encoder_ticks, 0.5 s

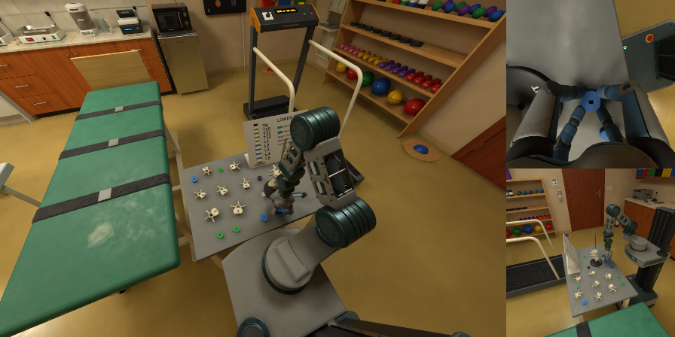R joints 82 -87 42 138 0 0 -110, 320 -143 21, 0 0 -100, -42 91 0, 36, tips 0 -26 157, 28 0 157, 0 28 157, -26 0 157. Torso joints 585. Base. Head -22 52. Camera 11 135 851, 58 -23 -78, -37 -93 0
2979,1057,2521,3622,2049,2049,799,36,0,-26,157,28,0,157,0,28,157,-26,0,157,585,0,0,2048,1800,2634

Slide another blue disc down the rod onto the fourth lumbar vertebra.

2967,1071,2261,3694,2048,2236,777,21,0,-16,153,14,0,151,0,13,151,-12,0,151,585,0,0,2048,1801,2634
